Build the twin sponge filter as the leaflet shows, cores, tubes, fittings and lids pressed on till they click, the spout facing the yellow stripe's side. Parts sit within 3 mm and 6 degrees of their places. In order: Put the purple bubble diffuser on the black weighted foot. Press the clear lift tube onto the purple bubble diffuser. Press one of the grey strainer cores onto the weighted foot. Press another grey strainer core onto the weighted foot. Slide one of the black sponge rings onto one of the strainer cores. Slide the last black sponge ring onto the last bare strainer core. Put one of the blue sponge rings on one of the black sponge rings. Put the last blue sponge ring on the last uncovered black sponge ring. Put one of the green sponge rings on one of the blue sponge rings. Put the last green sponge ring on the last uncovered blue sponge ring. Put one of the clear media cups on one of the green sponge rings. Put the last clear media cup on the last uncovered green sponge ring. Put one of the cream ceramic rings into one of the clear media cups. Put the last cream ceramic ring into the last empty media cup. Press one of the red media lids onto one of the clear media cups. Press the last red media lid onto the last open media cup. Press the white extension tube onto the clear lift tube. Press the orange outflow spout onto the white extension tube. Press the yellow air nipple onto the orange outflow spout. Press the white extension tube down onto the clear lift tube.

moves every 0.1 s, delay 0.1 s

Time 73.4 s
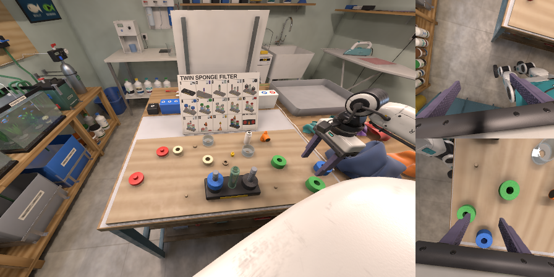C544 R602612330499600500491500600074e631552261 L407563226500600500588500547128e384520158 E471544

R540505508
R529504506
R515502503
hold
hold
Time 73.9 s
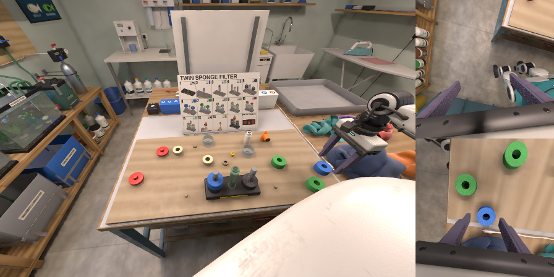C544 R621615333499600500491500600074e631552259 L407563226500600500588500547128e384520158 E471544

hold
R499511502
R499522503
R499524502e499504502
R500519501500500500460
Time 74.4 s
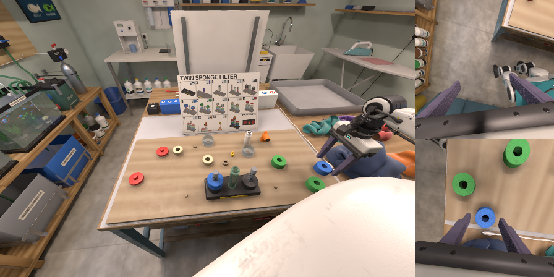C544 R621620334500600500491500600074e631552260 L407563225500600500588500547128e384520158 E471544

R500511500501500500460
R500505500501500500460
R500501500500500500460
R500500500500500500490
R500500500500500500490
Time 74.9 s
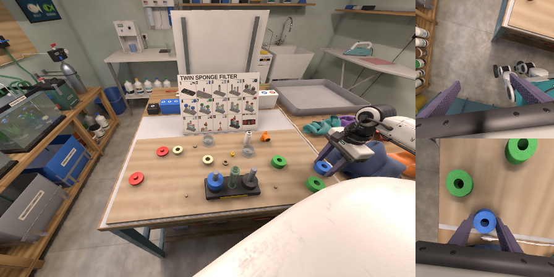C544 R621625334500600500491500600055e631553260 L407563226500600500588500547128e384519158 E471544

R500500500500500500490
hold
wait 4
R498485499
R492472498e500500499
R476471494
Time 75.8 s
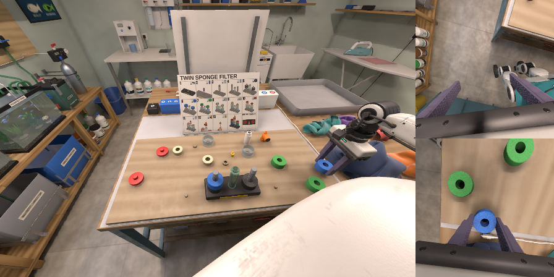C544 R620623334500600501491499600055e631553259 L407563225500600500588500547128e384519158 E471544

R461475491
R453479489e500498507
R451481489e499499512
R450482489e499497516
R450483489e499494519
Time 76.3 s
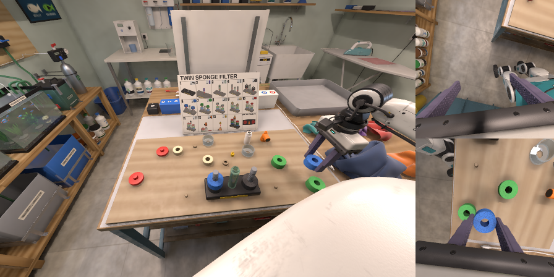C544 R597608329501600501491499600055e631552262 L407563225500600500588500547128e384519158 E471544

R450482489e497492525
R450482488e495489530
R450483488e493485534
R449483489e490481539
R449482489
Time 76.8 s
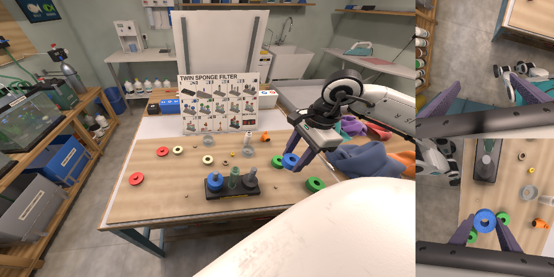C544 R572599323501600501491499600055e629546277 L407563225500600500588500547128e384520158 E471544

R449482489
R449484489
R451488489
R463499492
R478509495
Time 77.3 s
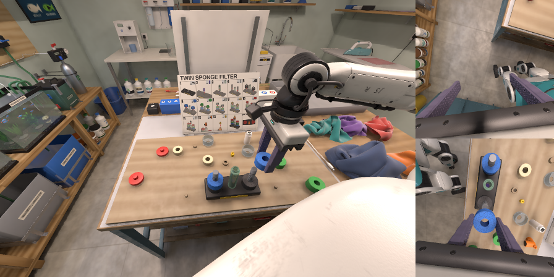C544 R543590317502600501491499600055e617531301 L407563225500600500588500547128e384519158 E471544

R490509498
hold
hold
hold
R500503500
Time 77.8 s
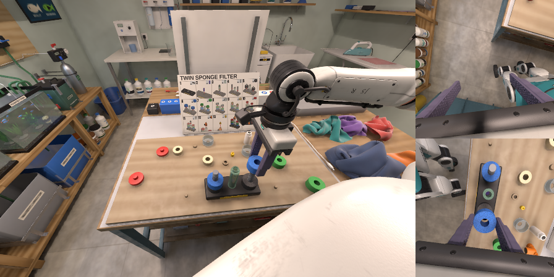C544 R539593316500600500491500600055e613529305 L407563225500600500588500547128e384519158 E471544

R500506500
R500507500
R500508500
R500512500
R499518500
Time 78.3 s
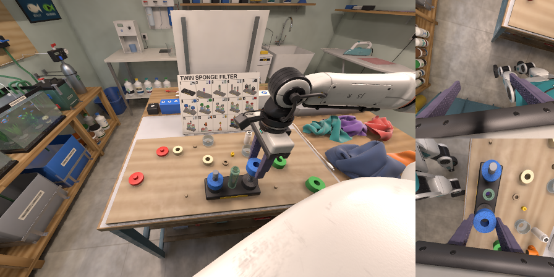C544 R539596316500600500491500600055e613530305 L407563225500600500588500547128e384519158 E471544

R500525500
R500529500e500503501
R500526500e500501501
R500520501500500501519
R500512501
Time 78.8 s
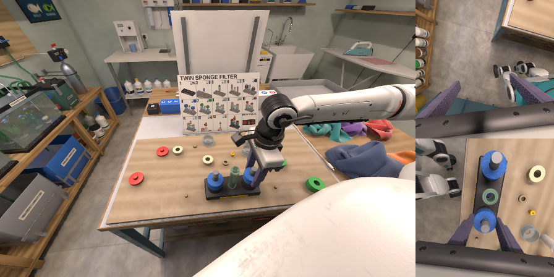C544 R539610316500600500491500600055e613531306 L407563225500600500588500547128e384520158 E471544

R500505500
hold
hold
hold
hold
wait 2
